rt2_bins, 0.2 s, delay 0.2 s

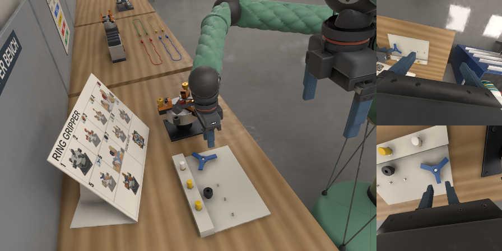R 794 -17 91, 0 -1 -100, 4 -100 1, 30. L 655 302 376, 0 0 -100, 0 100 0, 110. Camera 964 657 686, -13 -78 -61, -97 24 -10

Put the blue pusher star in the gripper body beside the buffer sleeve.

0 128 129 125 129 127 129 186 128 128 128 128 128 128 0
